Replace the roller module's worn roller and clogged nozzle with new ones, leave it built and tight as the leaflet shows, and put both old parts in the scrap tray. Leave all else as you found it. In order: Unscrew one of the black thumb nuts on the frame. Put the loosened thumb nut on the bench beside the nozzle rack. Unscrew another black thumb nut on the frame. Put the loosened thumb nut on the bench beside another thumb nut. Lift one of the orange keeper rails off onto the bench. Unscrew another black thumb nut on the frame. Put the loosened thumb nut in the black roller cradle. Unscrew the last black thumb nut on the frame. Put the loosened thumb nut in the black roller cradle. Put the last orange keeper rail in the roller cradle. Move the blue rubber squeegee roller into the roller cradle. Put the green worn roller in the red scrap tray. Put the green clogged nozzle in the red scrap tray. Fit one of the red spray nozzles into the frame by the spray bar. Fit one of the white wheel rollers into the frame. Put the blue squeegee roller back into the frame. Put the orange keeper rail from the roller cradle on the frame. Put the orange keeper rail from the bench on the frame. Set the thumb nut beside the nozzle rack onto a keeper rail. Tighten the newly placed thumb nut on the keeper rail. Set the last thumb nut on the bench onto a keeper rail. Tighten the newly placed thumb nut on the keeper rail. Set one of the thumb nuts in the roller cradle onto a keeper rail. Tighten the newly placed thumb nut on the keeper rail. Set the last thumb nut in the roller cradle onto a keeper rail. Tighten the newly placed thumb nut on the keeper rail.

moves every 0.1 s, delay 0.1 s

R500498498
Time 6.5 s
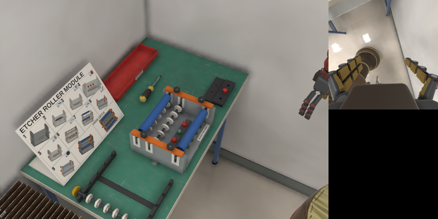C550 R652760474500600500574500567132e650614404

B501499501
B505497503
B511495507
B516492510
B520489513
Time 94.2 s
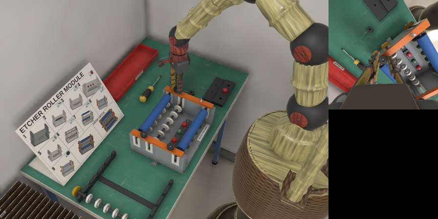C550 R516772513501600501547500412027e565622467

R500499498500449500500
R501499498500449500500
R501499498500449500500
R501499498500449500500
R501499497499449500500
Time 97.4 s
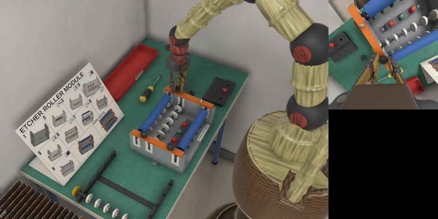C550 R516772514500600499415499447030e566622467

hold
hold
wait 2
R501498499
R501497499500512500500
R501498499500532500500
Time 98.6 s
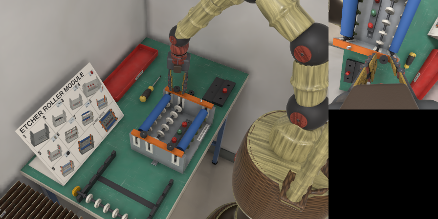C550 R517772514500600499403500524042e566622467

R501499499500550500500
R501499500500550500500
R501499500500551500500
R501498499500551500500
R501498499500551500500
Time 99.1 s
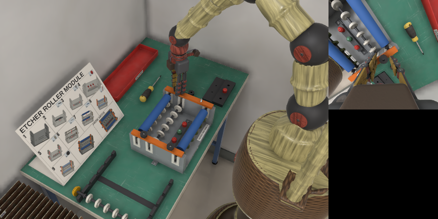C550 R517772514499600500464500593042e566622467

R501498499500551500500
R501499499500550500500
R501499499500550500500
R501498500500551500500
R501498500500551500500
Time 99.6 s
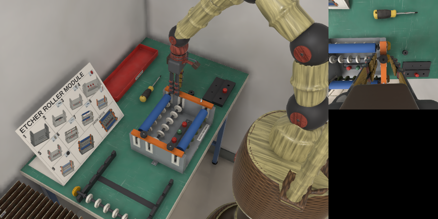C550 R517772513500600501555500583042e565622467

R501498499500551500500
R501499499500551500500
R501498499500550500500
R501498499500550501500
R501498499500551501500
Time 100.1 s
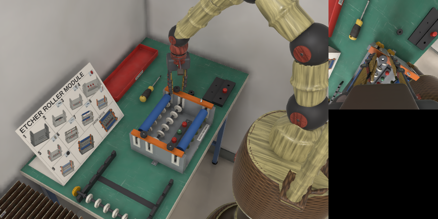C550 R517772513501600501600499502042e565622467

R501499499500551500500
R500499500500550500500
R500498499500550500500
R501498499500551500500
R502498499500551500500
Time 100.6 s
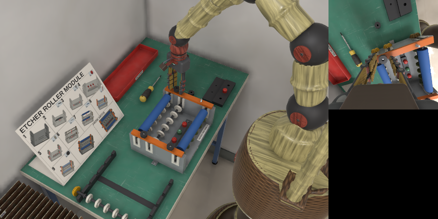C550 R516772513501600500559500420042e566622467

R501499499500551500500
R501499499500551500500
R501499499500550500500
R501498499501539500500
R500498499501519500500
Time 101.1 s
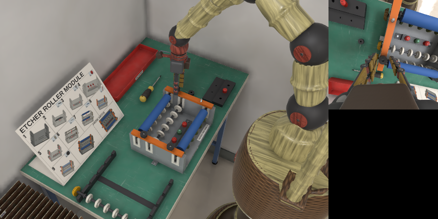C550 R516772513501600499468499405042e566622467

R500498499
hold
R501498500500500500476
hold
hold
hold
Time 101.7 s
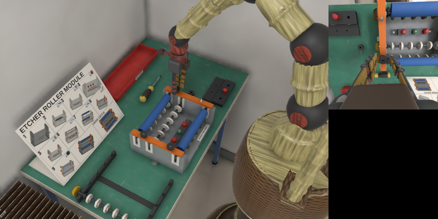C550 R516772513501600500452500412041e566622467

hold
hold
hold
hold
hold
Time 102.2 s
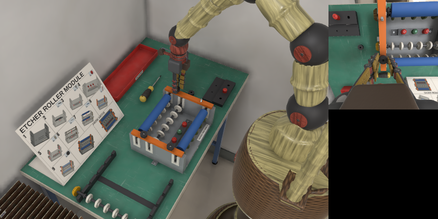C550 R516772513501600500452500412028e566622467

hold
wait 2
R501496499
R501494499500496500500
R501494499500479500500
R501494499500461500500
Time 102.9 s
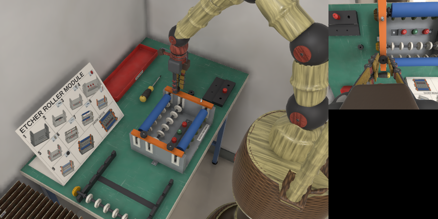C550 R516772513501600500454500411027e566622466

R501494499500452500500
R501494499499450500500
R501494499499450500500
R501494499500450500500
R501494499500450500500
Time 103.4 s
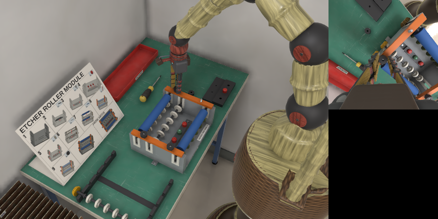C550 R516772513501600500527500404027e566622466

R501494499500450500500
R501494499500451500500
R501494498500451499500
R501494498500450499500
R501495498499450499500
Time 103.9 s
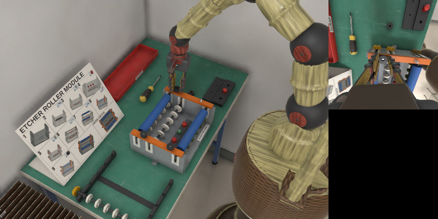C550 R517772513500600501596500473027e566622466

R501495498499450499500
R501495498500453500500
R501495498500471500500
R501498499500490500500
hold
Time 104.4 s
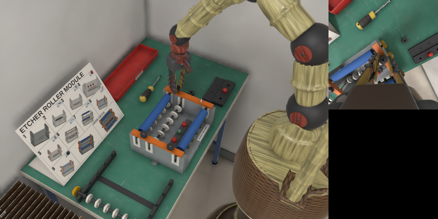C550 R517770513499600501586500551027e566621466

hold
R501494499
R501489499
R501486499
R501488501
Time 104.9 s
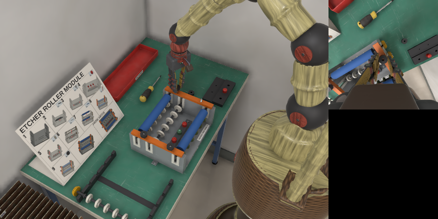C550 R517769513499600501585500553027e567620465

R502492513500498499500
R504498526500495499500
R505501534500494500500
R505501535500495500500
R506500534500495500500
